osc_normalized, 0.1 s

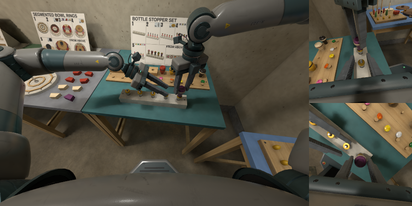R 479 -132 106, 0 0 -100, 38 -92 0, 50. L 489 -57 92, -12 -84 -53, -99 13 0, 42. Base. Camera 129 0 469, 59 0 -80, 0 -100 0

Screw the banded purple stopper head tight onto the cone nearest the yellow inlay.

[0.000, 0.000, 0.000, 0.000, 0.001, 0.348, 0.22, 0.000, 0.000, 0.000, 0.000, 0.000, 0.000, 0.34, 0.000, 0.000, 0.000]
